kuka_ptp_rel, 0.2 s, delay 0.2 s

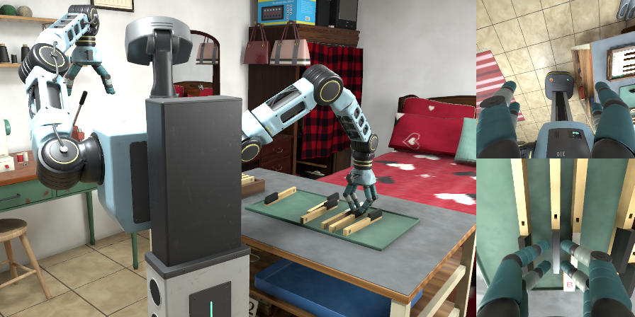R joints 30 138 -103 91 -29 46 88, 5 -679 45, 0 0 -100, 98 22 0, 15, tips 19 -16 132, 19 16 131, -19 15 131, -19 -16 131. L joints 139 2 -111 42 -44 115 -49, 475 60 429, 0 0 -100, 0 -100 0, 112, tips 19 66 131, 19 -66 131, -19 -66 131, -19 66 131. Torso joints 614. Base. Camera -874 406 520, 81 -54 -23, -56 -83 0

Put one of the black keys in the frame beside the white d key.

R: PTP_REL {A1 0.03, A2 -0.10, A3 -0.09, A4 -0.02, A5 0.02, A6 -0.10, A7 -0.03}
R: GRIP(15.6)
